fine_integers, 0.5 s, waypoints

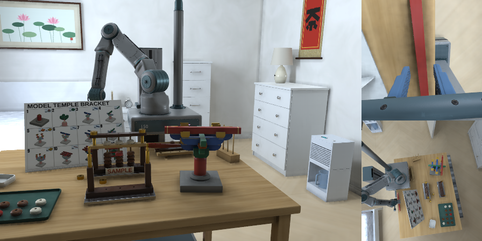R -31 -287 812, 0 0 -100, -100 -3 0, 39. Base. Camera 1556 -215 1217, -95 22 -20, 23 97 1
-3113,-28725,81154,-22577,21824,60,3906,0,0,0

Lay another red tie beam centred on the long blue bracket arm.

-3113,-28725,80354,-22597,21834,65,4206,0,7,-2
